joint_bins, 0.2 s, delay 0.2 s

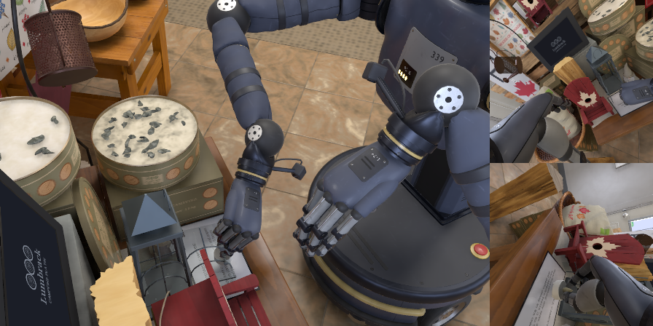R joints 82 20 -103 100 -150 43 -156, 575 60 520, 57 -8 -82, 26 96 9, 0, tips 15 36 125, 16 56 126, 6 45 64, -10 41 58, -21 41 53. L joints 72 49 -35 123 65 -112 52, 480 235 758, 0 0 -100, -100 0 0, 96, tips 15 12 123, 21 -106 124, 4 -106 125, -13 -107 122, -28 -104 102. Torso joints 304. Camera 795 545 1302, -33 -61 -72, -89 45 2

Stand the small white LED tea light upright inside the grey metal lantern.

135 121 118 109 137 111 127 0 128 128 128 128 128 128 128 128 128 128 128 128 128 128 128 127 129 128 129 128 129 128 255 128 128 128 128 128 128 128 128 128 128 128 128 128 128 128 129
